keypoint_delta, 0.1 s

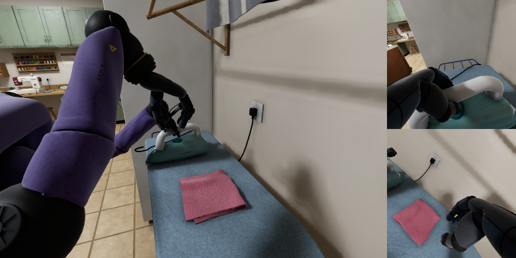R -54 133 393, 0 100 0, 96 0 28, 26, tips 16 19 105, 26 61 106, 7 61 106. L -88 301 744, 44 86 26, 52 -1 -86, 11, tips 16 -24 104, 26 -50 106, 7 -50 106. Camera 1295, -1 36 93, 100 4 0

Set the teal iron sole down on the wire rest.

R499499500500501500500501500t500500500i500500501m500500501 L499496500496500509507499491t503479493i500517491m500510496
